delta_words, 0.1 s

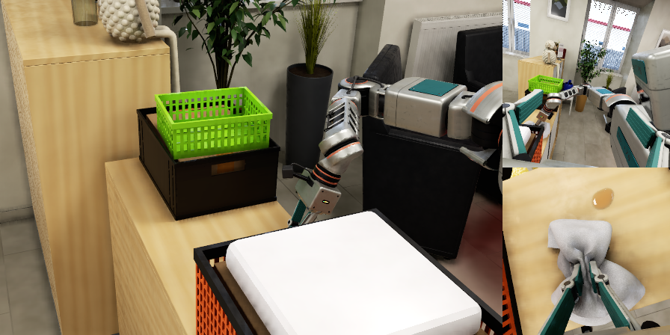R 120 814 1156, -39 91 -12, -29 0 96, 13. L 505 333 860, -34 7 94, 94 0 34, 144. Camera 1662, 2 47 88, 100 -4 0

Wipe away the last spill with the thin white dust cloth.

R right 11 down 3 away 8 tipaway 1 cw 1 close 6 L right 0
